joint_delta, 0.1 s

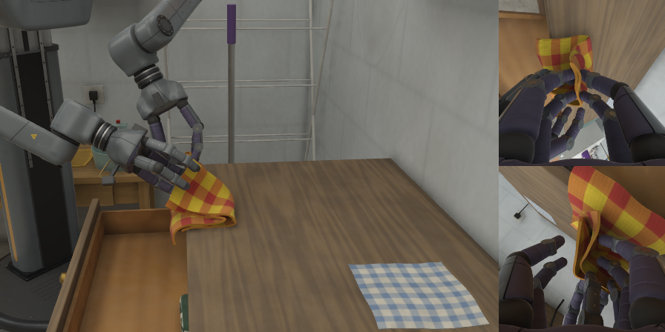R joints 48 55 -89 91 -50 -14 -12, 728 -131 861, 79 43 -44, -61 51 -60, 57, tips 22 -38 176, 22 38 176, -22 38 176, -22 -38 176. L joints 85 8 -105 73 -123 72 120, 697 -77 894, 50 15 -85, 59 67 46, 1, tips 22 2 176, 22 -18 176, -22 -17 176, -22 4 177. Torso joints 705. Camera 1467 -866 1314, -57 73 -38, 79 62 1

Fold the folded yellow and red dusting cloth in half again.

R499502511491494514505501t500500500i500500500m500500500r500500500 L500500500501500500501499t500466477i500549468m500550468r500452463
